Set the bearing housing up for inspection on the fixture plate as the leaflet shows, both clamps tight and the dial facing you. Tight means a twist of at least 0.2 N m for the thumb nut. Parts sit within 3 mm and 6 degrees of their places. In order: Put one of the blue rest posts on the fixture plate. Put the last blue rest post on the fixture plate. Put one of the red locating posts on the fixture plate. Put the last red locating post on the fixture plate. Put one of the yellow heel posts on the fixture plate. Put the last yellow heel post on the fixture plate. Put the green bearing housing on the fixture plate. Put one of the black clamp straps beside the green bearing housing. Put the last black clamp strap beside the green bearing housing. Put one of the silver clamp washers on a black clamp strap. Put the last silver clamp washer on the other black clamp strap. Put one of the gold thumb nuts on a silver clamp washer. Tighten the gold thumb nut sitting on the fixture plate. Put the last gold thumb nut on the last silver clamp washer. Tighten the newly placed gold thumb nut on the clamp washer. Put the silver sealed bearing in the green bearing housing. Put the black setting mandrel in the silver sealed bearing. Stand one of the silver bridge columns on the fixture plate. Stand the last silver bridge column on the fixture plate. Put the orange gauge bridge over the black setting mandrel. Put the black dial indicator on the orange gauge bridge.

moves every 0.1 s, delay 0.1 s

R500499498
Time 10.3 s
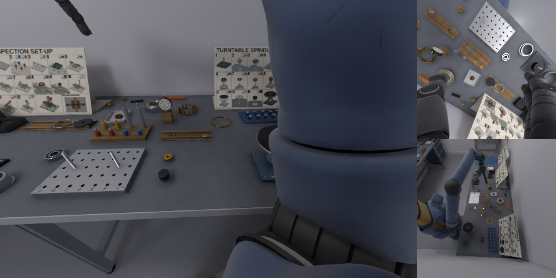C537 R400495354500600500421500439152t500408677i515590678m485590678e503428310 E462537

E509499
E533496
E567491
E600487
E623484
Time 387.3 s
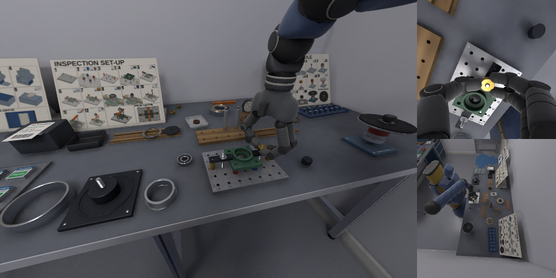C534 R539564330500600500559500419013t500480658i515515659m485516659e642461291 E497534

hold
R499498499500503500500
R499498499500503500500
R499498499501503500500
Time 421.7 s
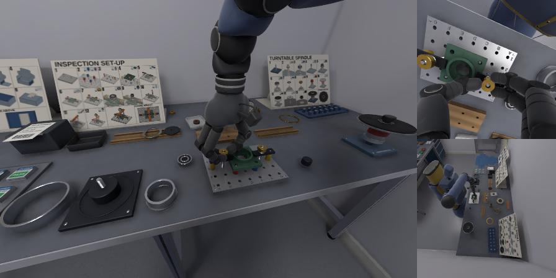C534 R510564324500600500410500456015t500480658i515516661m485519660e620463317 E497534

R499500500500534500500
R499499500500534500500
R499499500500533500500
R499500500500533500500
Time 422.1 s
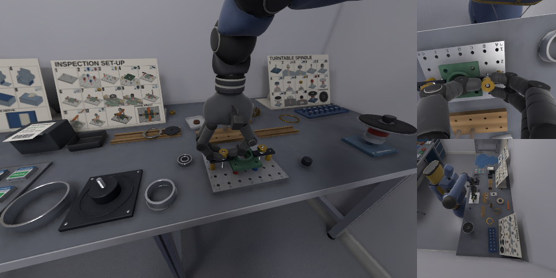C534 R510564323500600500400500503015t500480658i515516661m485518659e620465318 E497534

R499500500500533500500
R499500500500534500500
R499500500500534500500
R500500500500533500500
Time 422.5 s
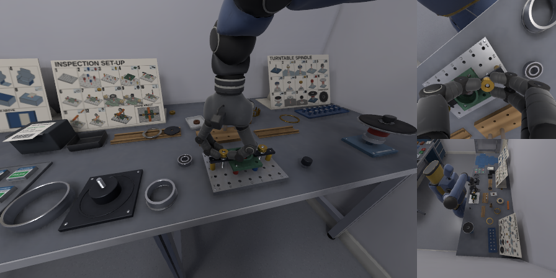C534 R510564323500600501413500550015t500479659i515515660m485518659e620466320 E497534

R500500500500532500500
R500500500500523500500
hold
hold
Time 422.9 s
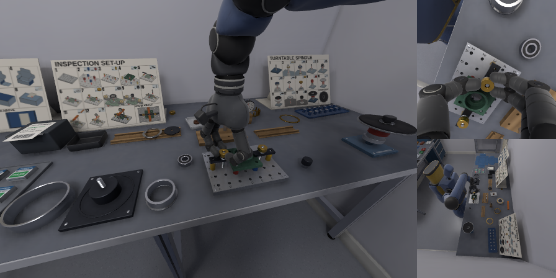C534 R510564323500600501442500581015t500479658i515515660m485518659e619467322 E497534

hold
Re505500497
hold
hold
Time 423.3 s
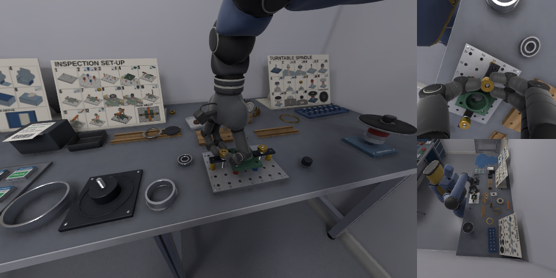C534 R510564323500600500443500582015t500479658i515515660m485518659e619467321 E497534

R500500500
hold
R499499499
hold
hold
hold
R499499499
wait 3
Rt500503499i500498499m500496499
Rt500501499i500499499m500498499
Rt500499500i500501500m500501500
Rt500498500i500502500m500502500
Rt500497500i500503500m500503500
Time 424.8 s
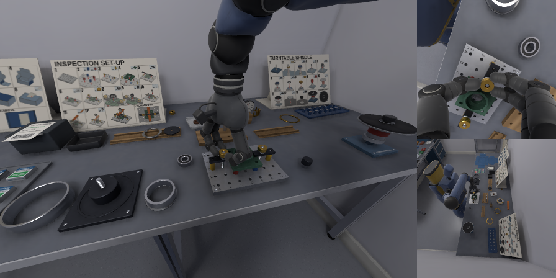C534 R510564323500600500443500582017t500478659i515516660m485519660e619467321 E497534

Rt500496500i500505500m500504500
hold
Rt500499500i500506500
Ri500504500
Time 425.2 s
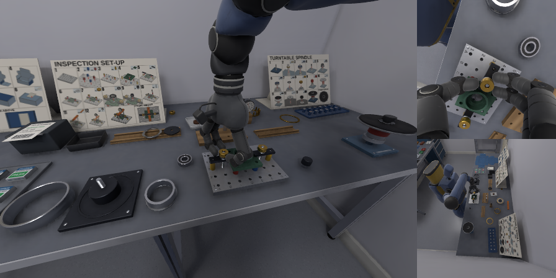C534 R510564323500600500443500582024t500474659i515520660m485522660e619467321 E497534

Rt500501500i500502500
R499499499500499500500
R500499500500484500500
R501499500500465500500e505502498
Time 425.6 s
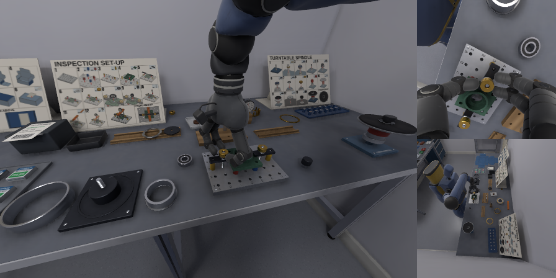C534 R510564323500600500441500581026t500475659i515523660m485523660e619467321 E497534

R501500501500454500500
R500499500500452500500e504500498
R499499500500452500500
R499499500501451500500e502499497
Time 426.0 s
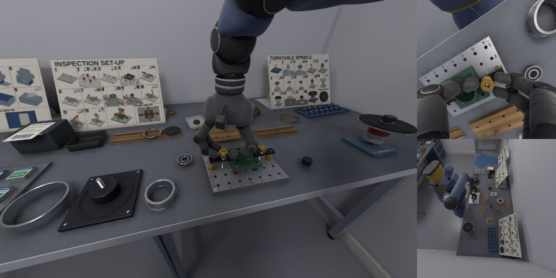C534 R510564323500600500404500528026t500475659i515523660m485523660e620467320 E497534

R499499500501451499500
R499498500500451499500e501499497
R499499501500451500500
R499499501500451500500e502500498
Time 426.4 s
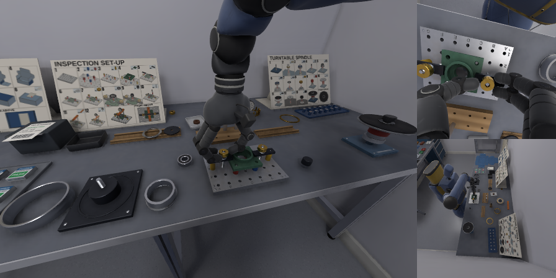C534 R510564324500600500406500466026t500475659i515523660m485523660e620466319 E497534

R498499500500452500500
R497498499501452499500e500497498
R498499500501451499500
R498499500500451500500e501498498
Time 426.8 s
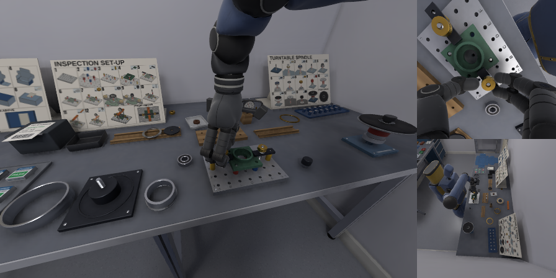C534 R510563325500600501460501409026t500475659i515523660m485523660e619465319 E497534

R498500499500452500500
R498499499500452500500
R498499498500451499500e501500498
R498499499500451499500
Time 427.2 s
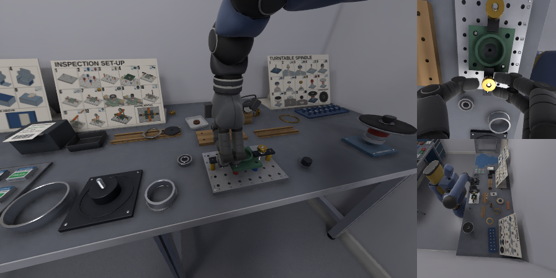C534 R509564325500600500529500404026t500475659i515523660m485523660e619464319 E497534

R498498498501451500500e502498496
R499498498500452500500
R499499498500451500500e503498497
R499499498500451500500
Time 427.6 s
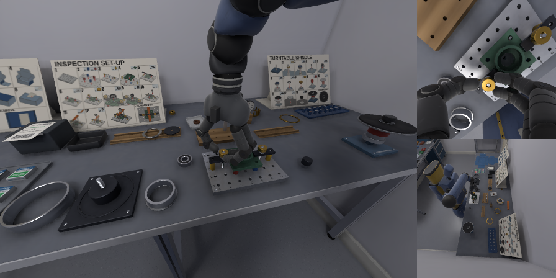C534 R509563324500600500580500440026t500475659i515523660m485523660e618463317 E497534

R499498498500452500500
R499499498500452500500e503499497
R499499498500451500500
R500498498501451500500
